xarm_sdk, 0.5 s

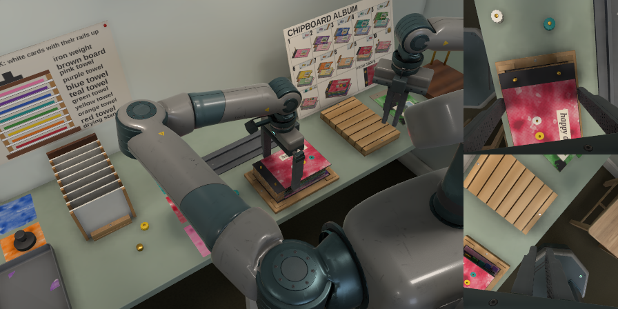R 491 -252 166, -1 1 -100, -74 -67 0, 16. L 525 52 66, 0 0 -100, 98 19 0, 128. Camera -182 380 966, 66 -18 -73, -33 -94 -7
right.set_servo_cartesian([491.3, -252.3, 166.3, -180.0, 0.6, -48.1])
right.set_gripper_position(105)
left.set_servo_cartesian([524.5, 52.1, 66.3, 179.8, -0.1, 101.2])
left.set_gripper_position(850)

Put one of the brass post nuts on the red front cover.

right.set_servo_cartesian([491.4, -252.6, 166.2, -180.0, 0.5, -48.1])
left.set_servo_cartesian([523.6, 59.3, 95.0, 179.8, -0.1, 101.2])
left.set_gripper_position(584)
